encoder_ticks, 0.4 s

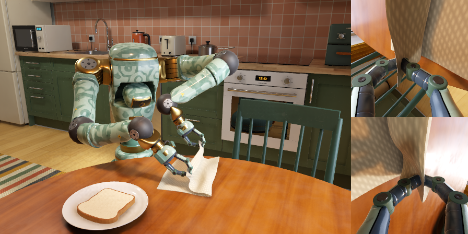R joints 62 13 -46 76 56 -62 -16, 556 49 44, 41 61 -68, 38 57 73, 0, tips 0 7 94, 0 13 95. L joints 114 28 -122 120 67 -95 149, 408 148 53, 36 52 -78, -43 -64 -63, 0, tips 0 -6 94, 0 -11 95. Torso joints 239. Camera 1219 -196 417, -91 29 -29, 31 95 0
2748,2191,1522,2918,2685,1347,1869,0,0,7,94,0,13,95,3347,2361,654,3410,2814,969,3745,0,0,-6,94,0,-11,95,239

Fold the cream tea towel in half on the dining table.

2696,2237,1534,2979,2688,1369,1866,0,0,28,72,0,-23,66,3280,2240,644,3404,2795,886,3877,0,0,-28,72,0,23,65,239
